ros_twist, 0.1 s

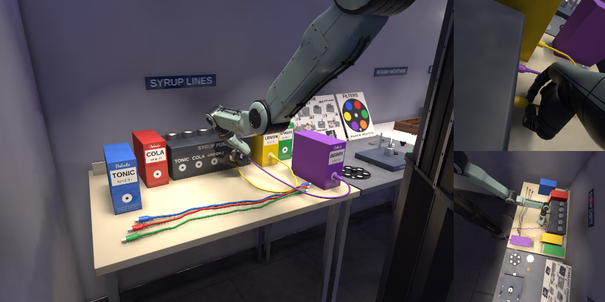R 449 -536 886, 22 -8 -97, -91 -38 -17, 0, tips 19 44 128, 27 64 132, 8 55 75, -14 52 67. Base. Camera 193 595 1364, 24 -91 -33, -97 -25 -1

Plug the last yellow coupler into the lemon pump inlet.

twist: {linear: {x: 0.000, y: 0.000, z: 0.000}, angular: {x: 0.00, y: 0.00, z: 0.00}}
gripper: {position: 0.000}
thumb: {thumb_x: 0.000, thumb_y: 0.000, thumb_z: 0.000}
index: {index_x: 0.000, index_y: 0.000, index_z: 0.000}
middle: {middle_x: 0.000, middle_y: 0.000, middle_z: 0.000}
ring: {ring_x: 0.000, ring_y: 0.000, ring_z: 0.000}
cmd_vel: {linear: {x: 0.000, y: 0.000}, angular: {z: 0.00}}
